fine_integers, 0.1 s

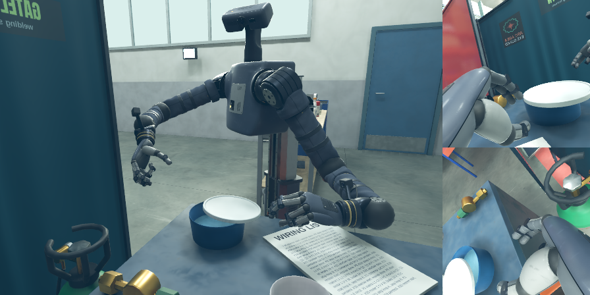R 475 175 1081, -49 79 -37, 82 27 -51, 70, tips 15 4 124, 23 89 125, 6 89 125, -10 40 66, -21 39 60. L 239 480 1024, 66 -52 -54, -66 -5 -75, 34, tips 15 -23 124, 24 -72 125, 6 -72 125, -10 -40 65, -21 -39 59. Camera 596 977 1356, -37 -89 -25, -92 39 -1
47452,17521,108083,-14024,-13666,-2932,6963,1489,446,12435,2343,8917,12550,613,8900,12502,-962,3988,6567,-2101,3938,5984,23945,47971,102388,-16352,20141,-13757,3413,1494,-2286,12425,2353,-7166,12520,635,-7231,12506,-998,-4017,6545,-2108,-3881,5907

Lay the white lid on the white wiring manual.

47441,17523,108063,-14034,-13666,-2935,7028,1488,374,12423,2345,8901,12535,611,8902,12539,-967,3979,6557,-2078,3941,5997,22525,46213,102179,-15095,19848,-12746,3506,1494,-2086,12425,2353,-7266,12520,635,-7231,12606,-998,-4098,6594,-2108,-3881,6007
